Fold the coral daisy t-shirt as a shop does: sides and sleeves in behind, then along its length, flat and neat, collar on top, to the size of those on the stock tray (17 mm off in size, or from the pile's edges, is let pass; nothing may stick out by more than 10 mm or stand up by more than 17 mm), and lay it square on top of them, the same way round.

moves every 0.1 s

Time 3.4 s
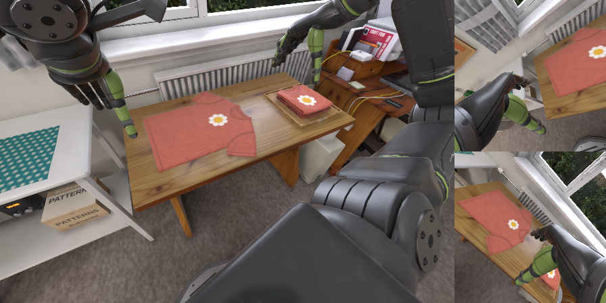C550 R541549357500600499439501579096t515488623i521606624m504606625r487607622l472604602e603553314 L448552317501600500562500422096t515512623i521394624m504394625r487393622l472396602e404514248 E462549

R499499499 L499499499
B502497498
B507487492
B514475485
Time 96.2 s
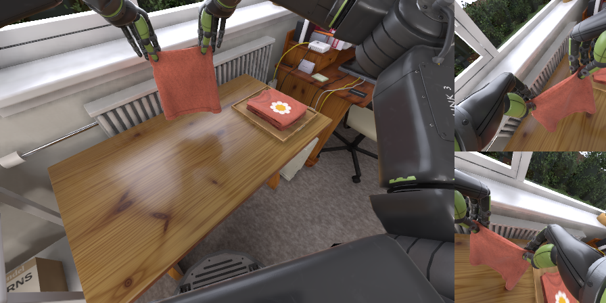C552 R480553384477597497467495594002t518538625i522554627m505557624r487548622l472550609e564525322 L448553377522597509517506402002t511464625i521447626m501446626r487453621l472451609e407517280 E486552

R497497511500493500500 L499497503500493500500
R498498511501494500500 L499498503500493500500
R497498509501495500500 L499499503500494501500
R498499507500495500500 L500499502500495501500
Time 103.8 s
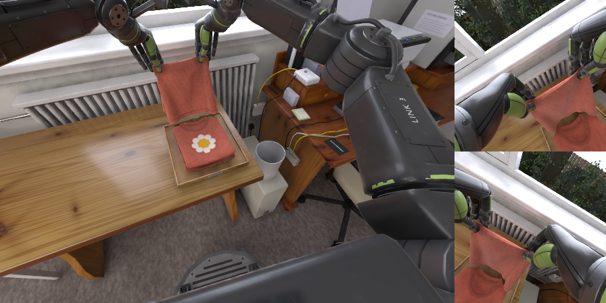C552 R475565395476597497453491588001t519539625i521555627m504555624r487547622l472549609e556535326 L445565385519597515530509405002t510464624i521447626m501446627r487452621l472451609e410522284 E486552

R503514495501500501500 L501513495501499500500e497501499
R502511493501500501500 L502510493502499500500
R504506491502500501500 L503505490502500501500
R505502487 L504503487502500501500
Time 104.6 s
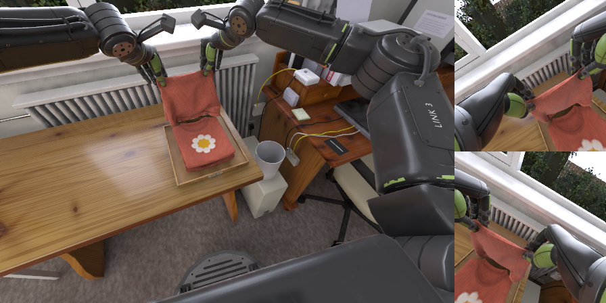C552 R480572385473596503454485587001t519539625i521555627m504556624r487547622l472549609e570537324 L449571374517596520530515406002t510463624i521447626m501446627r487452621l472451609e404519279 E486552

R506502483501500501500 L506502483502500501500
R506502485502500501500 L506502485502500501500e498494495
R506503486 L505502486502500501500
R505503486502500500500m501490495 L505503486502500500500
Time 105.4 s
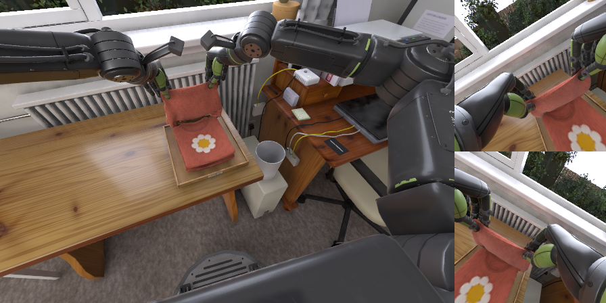C552 R484575374471595507454479586001t519539625i522555627m505556624r487547622l472549609e582539321 L454575363515595525530520407002t510463624i521447626m501446627r487452621l472451609e401516276 E486552

R504503491 L503503490
R503503491501500500500 L503503491501499500500
R502502492 L503502492
R502502494501500500500 L502502493501500500500e501498499
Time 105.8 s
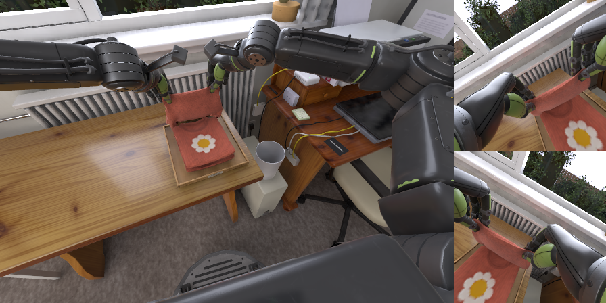C552 R486577371470595509454478586001t519539625i522555627m505556625r487547622l472549609e585540319 L456577360515595527530522407002t510463624i521447626m501446627r487452621l472451609e400516275 E486552

R502501496e503497498 L501501496
Re501497499
hold
hold
hold
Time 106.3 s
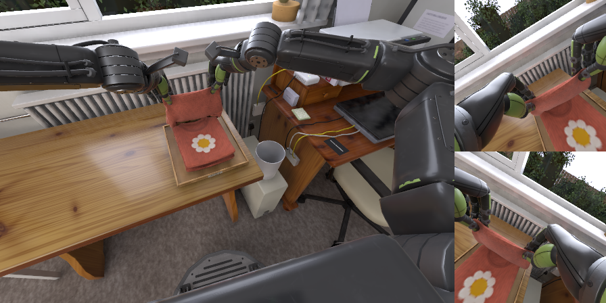C552 R486577370470595509454477586001t519539625i522555627m505556625r487547622l472549609e585540319 L456577360515595527530522407002t510463624i521447626m501446627r487452621l472451609e400516275 E486552

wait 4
L499499498
R500500496 L500500496501500501500
R501501493 L501501494
R503503492501500501500 L503502492501500500500
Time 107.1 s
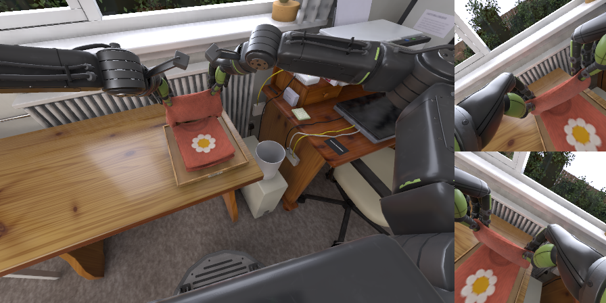C552 R487578369470595509454477586001t519539625i522555627m505556625r487547622l472549609e586540319 L456578358514595528530523407002t509463624i521447626m501446627r487452621l472451609e400516275 E486552

R504503491 L503503490501500500500
R504504490 L503505489501500500500
R503505489501500500500 L503505489502500500500
R503507488502500500500 L503506488
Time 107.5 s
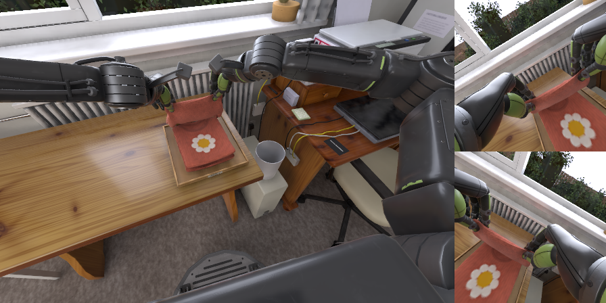C552 R488580365469594511455475586001t519539625i522555627m505556625r487547622l472549609e589542317 L458580354514594530529525408002t509463624i521447626m501446627r487452621l472451609e399517274 E486552

R504508488502500501500 L503507488501500501500
R505508487 L504508488502500501500
R505508487501500501500 L505509487
R504509487502500500500 L504510487502499500500e501502503
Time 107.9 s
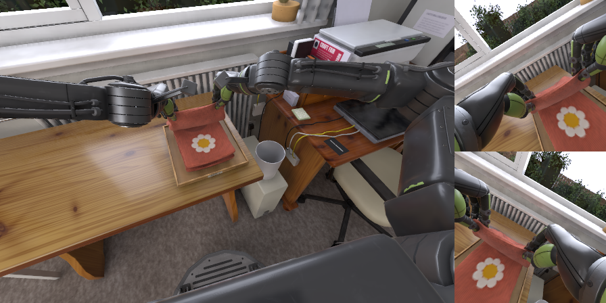C552 R490584360468594513455473585001t519539625i522555627m505556625r487547622l472549609e593545316 L460584349513594532529527408002t509463624i521447626m501445627r487452621l472451609e398518275 E486552

R504510488502500500500 L504509487
R504511488 L504510488502500501500
R505513488501500501500 L504512488
R505512488502500501500 L505513488502500500500
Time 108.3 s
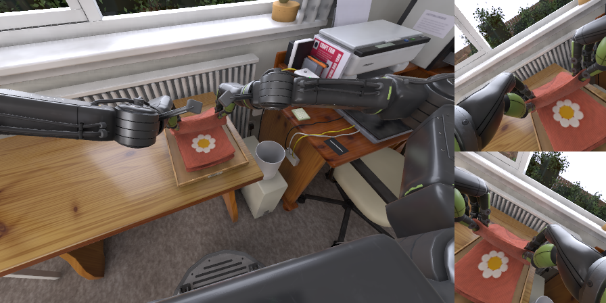C552 R492590355466593515456470585001t519539625i522555627m505556625r487547622l472549609e596549314 L462590344512593534529530409002t509463624i521447626m501445627r487452621l472451609e399521277 E486552

R504513488502500501500 L505512488503500500500
R504513489502500501500 L504512489
R504513489502500500500 L504512489502500501500
R504512490502500500500 L504513490502500501500
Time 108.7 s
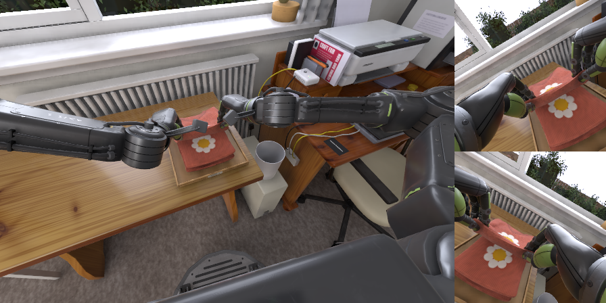C552 R494596350465592518456467584001t519539625i522555627m505556625r487547622l472549609e598553312 L464596340511592537529533410002t509463624i521447626m501445627r487452621l472451609e400525280 E486552

R504512490502500501500 L504512490502500500500e506509507
R504512491e505506496 L503512491502500500500e505507506
R503511491502499500500 L503511491
R503510492 L503510491501500501500
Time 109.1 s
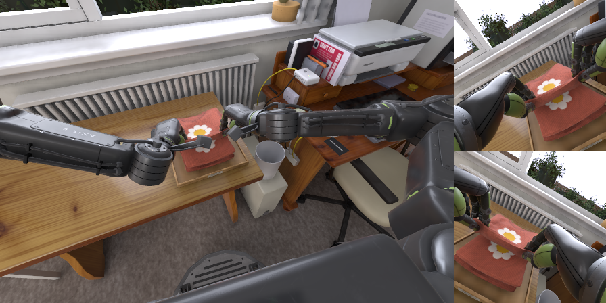C552 R496601347464591520456465582001t519539625i522555627m505556625r487547622l472549609e601556310 L466601336511591539529535411002t509463624i521447626m501445627r487452621l472451609e402528283 E486552

R503510492501500501500 L503509492502500501500
R503508492 L503508492
R503506492501500500500 L502506492501500500500
R503505493501500500500 L502505493
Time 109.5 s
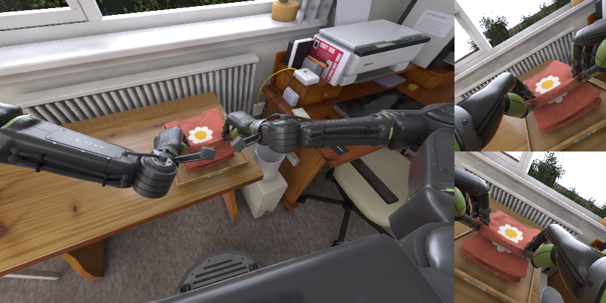C552 R497605344463591521457463582001t519539625i522555627m505556625r487547622l472549609e602559309 L467604333510591541528537411002t509463624i521447626m501445627r487452621l472451609e403532285 E486552

R502504495501500500500 L501504494501499500500
R501502497 L501502496
R500500498
hold
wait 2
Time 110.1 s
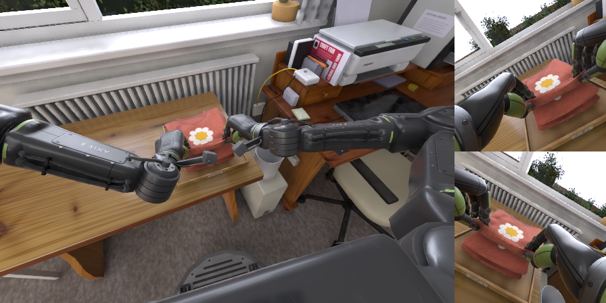C552 R498606343463590522457463582001t519539625i522555627m505556625r487547622l472549609e603560308 L468606332510590541529537412002t509463624i521447626m501445627r487452621l472451609e404534286 E486552

hold
hold
R499499499
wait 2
R500499498 L500499498
R501499497 L500500497
R501500496 L501501496
R501501495 L502501495
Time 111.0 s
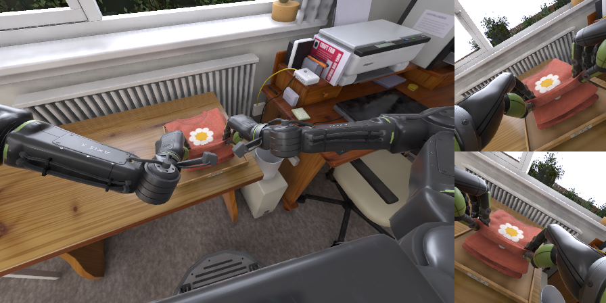C552 R498606343463590522457463582001t519539625i522555627m505556625r487547622l472549609e603561308 L468606332510590542529537412002t509463624i521447626m501445627r487452621l472451609e405534286 E486552

R502501495 L502501494
R502501495 L501501495
R501500495 L501500496e504499502
R500500496 L500500496
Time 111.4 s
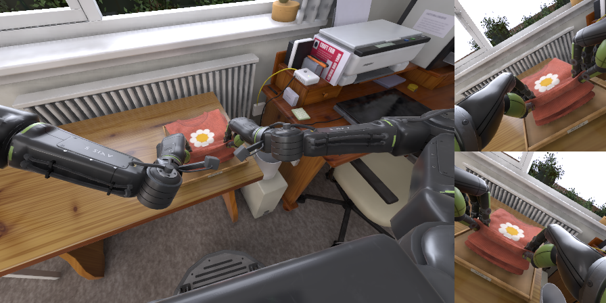C552 R499607341463590522457463582001t519539625i522555627m505556625r487547622l472549609e604561307 L469607330510590542529537412002t509463624i521447626m501445627r487452621l472451609e406535287 E486552

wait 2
R500499499
L500499499
Rt502542475r500501500 Lt511457477i498526487
R500499498499500499500t500529485i498481492m499497497r499508501l498507501 L500499498499500499500t509470487i499515493m503508495r500493501l498494501
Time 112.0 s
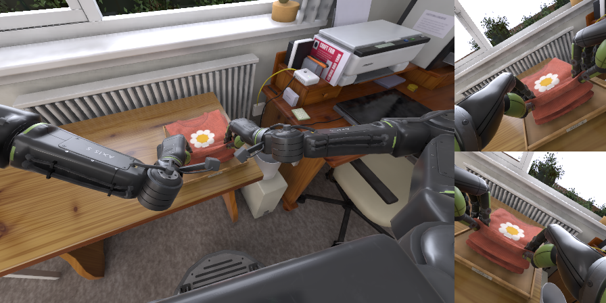C552 R499607340463590522457463582001t519539625i522555627m505556625r487547622l472549609e604562307 L469607330510590541529537412002t509463624i521447626m501445627r487452621l472451609e406535287 E486552

R500499497498500499500t497501497i500505499m499511500r499519501l498516502 L500499497498501499500t506499498i500493499m503490499r500485501l498482502
R500498496497500499500t496479500i499519500m499518501r499526500l500527500 L500499496497501499500t505518500i500478499m502484498r499477501l500475500
R501498496497500498500t496474500i499521498m500518501r500518499 L501499496497500499500t504524500i499479499m502481498r500478500l502477499
R501499496497500498500t497477500i499518497m500513500r502509499 L501499496497499499500t502521501i500482499m501485499r501486499
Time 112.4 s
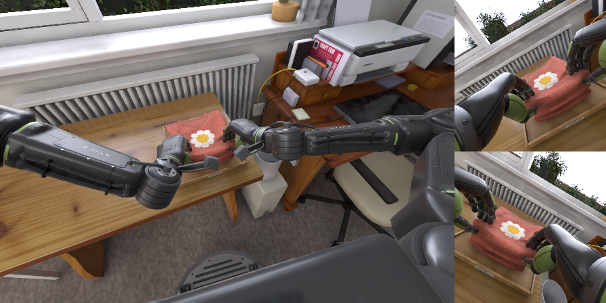C552 R500607339465592518456467584033t516524624i521571627m504573625r486571622l471574610e604560307 L469607328512592538529533410033t515477624i521429626m503429625r486429623l471426610e405534287 E486552

R500499496497500499500t499491500i500507499m500505500r501506499l501506499 L501499497497500499500t501508500i500493500m501493500r501493499l501494499
R500499497497500499500t500499500i500501500 L500499497496500499500t500501500i500499500
R500499497497500498500 L500499497496500499500
R500499497497500498500 L500499496497500499500
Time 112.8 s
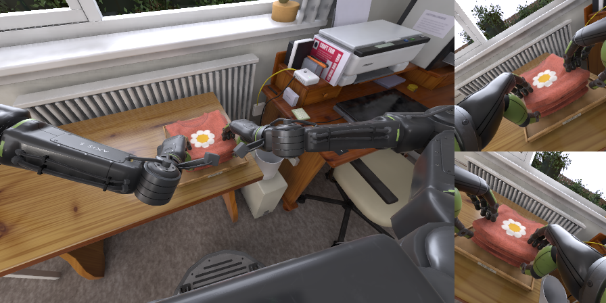C552 R500608338467594513455472585047t515515624i521578625m504578625r487577621l472580609e604559307 L470607327513594533530528409047t515484624i521423625m504422625r487422622l472421609e404533286 E486552

R500498496497500498500 L501499496497500499500
R500499496497500499500 L501499496497500499500
R500499496497500499500 L500499497497500499500e500495498
R501499497497500498500e498494502 L500500497497500499500
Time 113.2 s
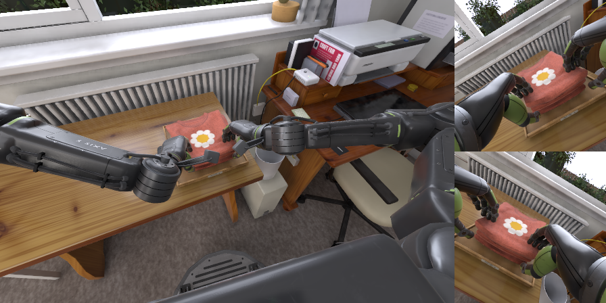C552 R500608337469595510455476586047t515516624i521577625m504578625r487577621l472580609e604558308 L470607326514595529530524408047t515484624i521423625m504422625r487422622l472421609e404532285 E486552

R500498497498500498500 L501500496497500499500
R500499497497500498500 L500499497497500499500
R501499496497500499500 L500499497497500499500
R501495496498500499500 L500495496498500499500
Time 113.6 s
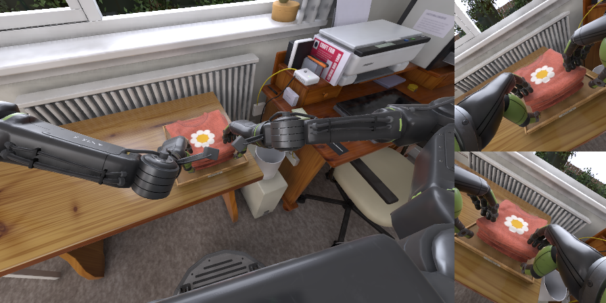C552 R501607335472596505454482587047t515516624i521577625m504578625r487577621l472580609e603556308 L471607325516596524530518406047t515484624i521423625m504422625r487422622l472421609e404531285 E486552

R501491496 L500491496498500499500
R501488497498500499500 L500488496498500499500
R502486497498500499500 L499486495498500500500
R502484498498500498500 L498485496497500500500
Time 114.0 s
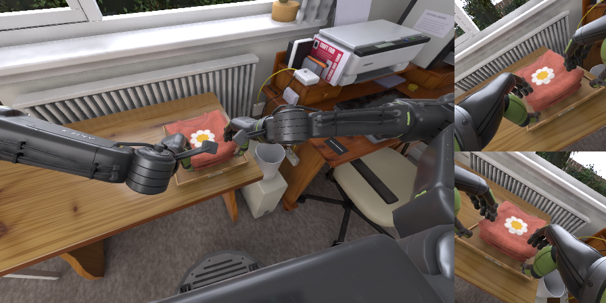C552 R502603334473596502454485588047t515516624i521577625m504578625r487577621l472580609e604553308 L471603323517596521531515406047t515484624i521423625m504422625r487422622l472421609e402528283 E486552

R502483500498500497500 L496484498497500500500e496485491
R503483502498500497500 L494484498496500501500
R505483502497500497500 L493484498496500501500
R506483503497500496500 L492484498496500501500
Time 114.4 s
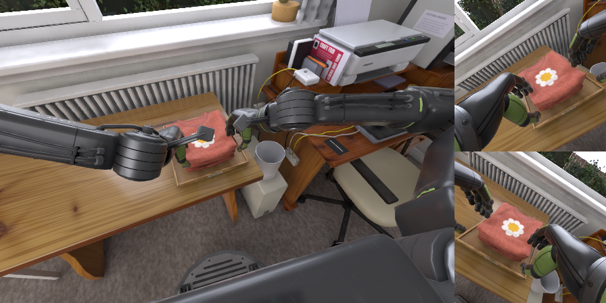C552 R504596335478597499454490588047t515516624i521577625m504578625r487577621l472580609e604548308 L469596322516597515531510405047t515484624i521423625m504422625r487422622l472421609e400522278 E486552

R506484505498500496500 L490484499495500501500
R506485506498500496500 L489485499495500501500
R507486507498500496500e500489499 L488486499496500501500
R507487508498500497500e502491498 L488488500497500502500
